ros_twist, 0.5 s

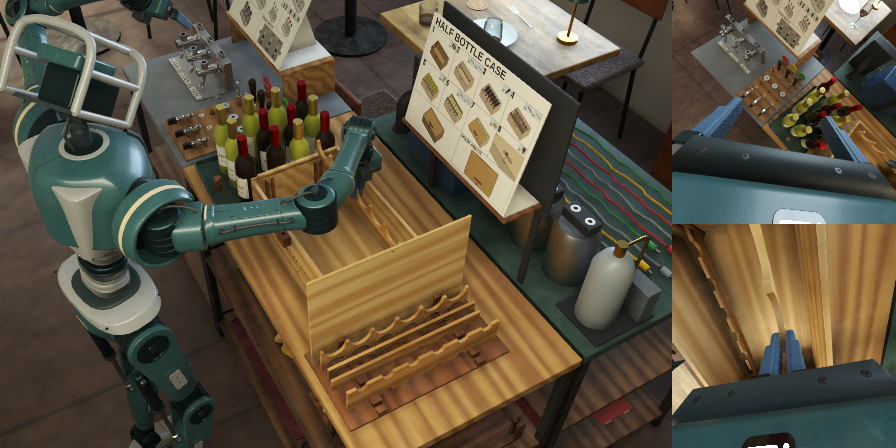R 572 -257 204, 1 6 -100, 97 -25 -1, 8. L 432 285 527, 61 22 -76, 34 -94 0, 110. Base. Camera -400 -1208 1483, 48 51 -72, 72 -69 0

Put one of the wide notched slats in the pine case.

right_twist: {linear: {x: 0.000, y: -0.001, z: -0.051}, angular: {x: -0.09, y: 0.02, z: -0.02}}
right_gripper: {position: 0.000}
left_twist: {linear: {x: 0.000, y: 0.000, z: 0.000}, angular: {x: 0.00, y: 0.00, z: 0.00}}
left_gripper: {position: 0.110}
cmd_vel: {linear: {x: 0.000, y: 0.000}, angular: {z: 0.000}}
